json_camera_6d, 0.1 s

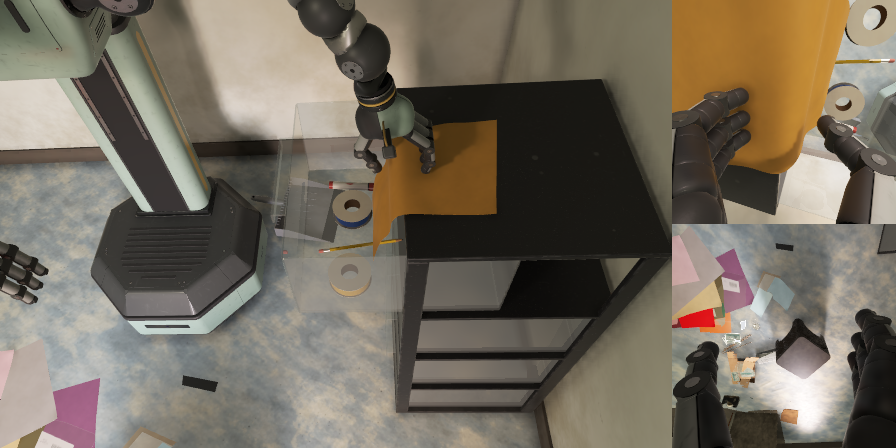R -513 86 747, 7 57 82, 100 -3 -7, 126, tips 0 -75 145, 23 74 147, 0 74 147, -23 74 147. L 110 -110 886, 32 54 78, -95 16 27, 65, tips 0 42 145, 23 -41 147, 0 -41 146, -23 -41 146. Camera 1560, -8 -57 -82
{"right": {"position": [-0.513, 0.086, 0.747], "rotation": [0.020, -0.824, 0.566, 0.997, -0.025, -0.072], "gripper": 0.126, "thumb": [0.000, -0.075, 0.145], "index": [0.023, 0.074, 0.147], "middle": [0.000, 0.074, 0.147], "ring": [-0.023, 0.074, 0.147]}, "left": {"position": [0.110, -0.110, 0.886], "rotation": [-0.023, 0.827, -0.562, -0.948, 0.160, 0.274], "gripper": 0.065, "thumb": [0.000, 0.042, 0.145], "index": [0.023, -0.041, 0.147], "middle": [0.000, -0.041, 0.146], "ring": [-0.023, -0.041, 0.146]}}

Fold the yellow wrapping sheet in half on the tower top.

{"right": {"position": [-0.512, 0.086, 0.747], "rotation": [0.021, -0.824, 0.567, 0.997, -0.025, -0.073], "gripper": 0.126, "thumb": [0.000, -0.075, 0.145], "index": [0.023, 0.074, 0.147], "middle": [0.000, 0.074, 0.147], "ring": [-0.023, 0.074, 0.147]}, "left": {"position": [0.110, -0.106, 0.893], "rotation": [-0.020, 0.829, -0.559, -0.896, 0.233, 0.378], "gripper": 0.066, "thumb": [0.000, 0.043, 0.145], "index": [0.023, -0.038, 0.147], "middle": [0.000, -0.041, 0.146], "ring": [-0.023, -0.041, 0.147]}}
